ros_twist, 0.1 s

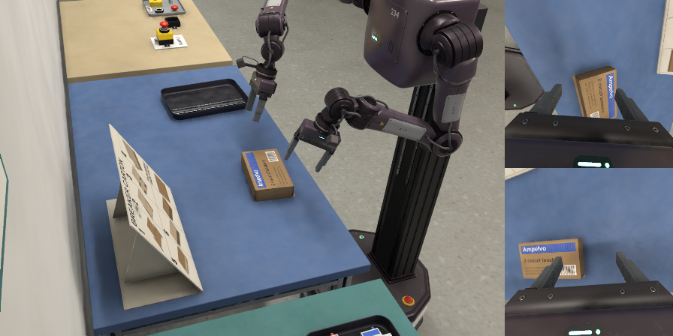R 475 -153 160, 33 13 -94, -10 -98 -17, 90. L 424 134 153, 35 -13 -93, 86 -34 37, 90. Base. Camera 999 1229 1029, -29 -75 -59, -94 33 4

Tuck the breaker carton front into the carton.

finished: true
